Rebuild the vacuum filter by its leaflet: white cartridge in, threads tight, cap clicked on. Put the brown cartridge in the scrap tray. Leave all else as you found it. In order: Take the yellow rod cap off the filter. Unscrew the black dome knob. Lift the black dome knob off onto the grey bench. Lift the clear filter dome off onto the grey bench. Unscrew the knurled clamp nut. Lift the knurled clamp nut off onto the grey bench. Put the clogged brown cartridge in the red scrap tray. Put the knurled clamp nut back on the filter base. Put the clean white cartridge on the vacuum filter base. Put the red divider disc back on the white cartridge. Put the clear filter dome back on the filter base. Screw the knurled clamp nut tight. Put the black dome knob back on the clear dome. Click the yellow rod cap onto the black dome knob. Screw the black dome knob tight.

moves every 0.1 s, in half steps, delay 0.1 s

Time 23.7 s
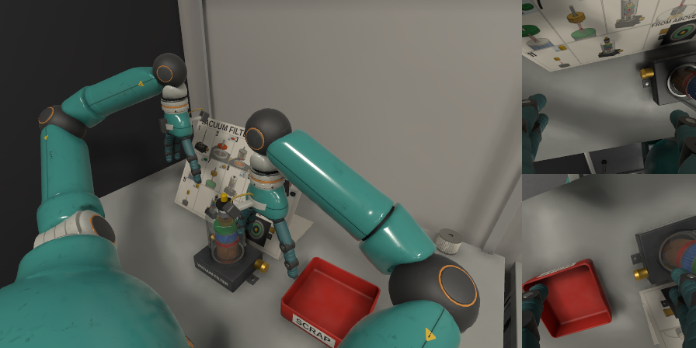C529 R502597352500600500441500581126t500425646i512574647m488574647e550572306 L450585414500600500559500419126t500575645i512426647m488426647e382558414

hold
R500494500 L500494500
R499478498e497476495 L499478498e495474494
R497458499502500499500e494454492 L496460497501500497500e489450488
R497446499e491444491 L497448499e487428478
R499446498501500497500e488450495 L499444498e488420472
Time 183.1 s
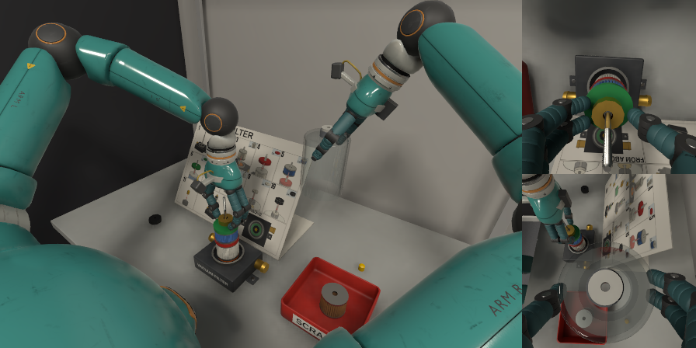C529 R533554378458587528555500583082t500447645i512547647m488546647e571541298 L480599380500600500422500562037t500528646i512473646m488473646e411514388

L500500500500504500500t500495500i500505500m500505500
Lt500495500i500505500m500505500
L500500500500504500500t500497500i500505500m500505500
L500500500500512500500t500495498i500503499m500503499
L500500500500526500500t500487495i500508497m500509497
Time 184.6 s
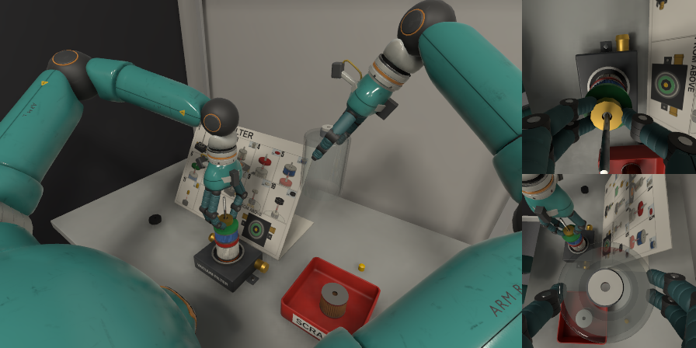C529 R533554378458587528555500583082t500447645i512547647m488546647e571541298 L480600380500600500578500562023t500520645i512480646m488480646e409527397

L500498500500618497500
L500498500500618500500e501520510
L500498500500618500500
L500498500499618498500
L498498501500618497500e496518508
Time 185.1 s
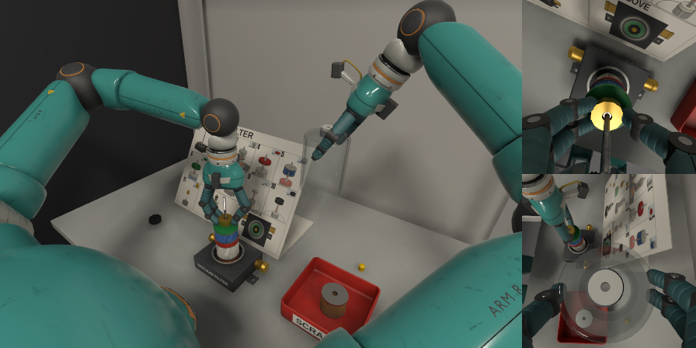C529 R533554377458586528555500583082t500447645i512547647m488546647e571541298 L480600380500600500591500458023t500520645i512480646m488480646e409533400

L500498503500620497500
L501498502499618498500
L501498502499618498500e501520507
L501498502499618498500
L501496502502616499500
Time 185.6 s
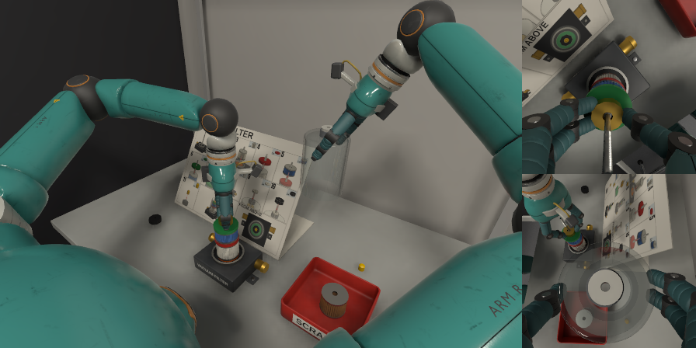C529 R533554378458587528555500583082t500447645i512547647m488546647e571541298 L480600380500600499513499401023t500520645i512480646m488480646e409539402

L501496502502602499500e501514504
L501498502499582498500
L501498502499566498500
L501498502500552500500e501504502
L501498502500540500500
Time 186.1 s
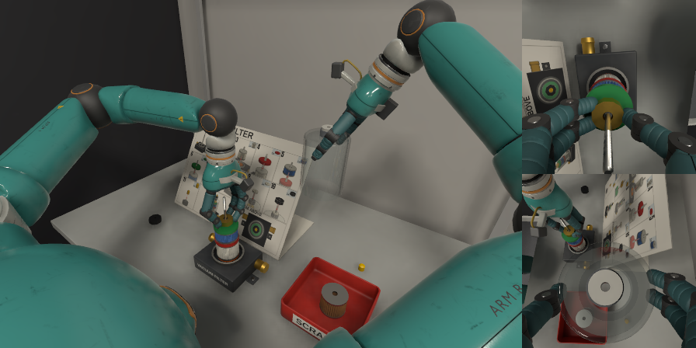C529 R533554378458587528555500583082t500447645i512547647m488546647e571541298 L479600380500600500426500433023t500521645i512480646m488480646e409544404

L503498500500532500500
L503498500500520500500
Li500514496
hold
hold
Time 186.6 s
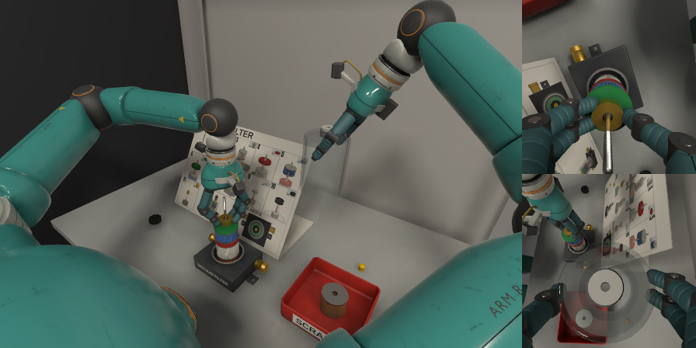C529 R533554377458587528555500583082t500447645i512547646m488546647e571541298 L479600380499600500413499451023t500521645i512481646m488480646e409544404

L500496503t500489496i500507498m500509497
Lt500499500i500500499m500501500
Ri500485500m500486498 Lt500501500i500499500m500499500
L500494503t500502500i500497500m500497500
L501484502t500503500i500496500m500496500
L500470500t500507499i500492500m500492500
L500446500t500516499i500484500m500484500
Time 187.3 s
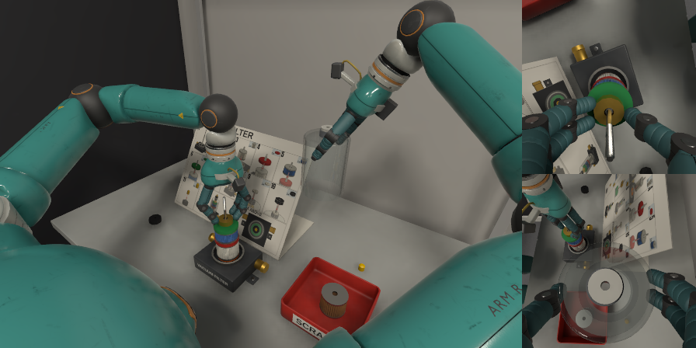C529 R533554378458587528555500583082t500447645i512547647m488546646e571541298 L479597380500600500412500452031t500525646i512477646m488477647e409544404

L500426500500498500500t500515500i500484501m500484500e501458486
L500422500500490500500t500511500i500488500
L495432504500476500500
L480460514501448502500
R497498500 L465492524501422502500
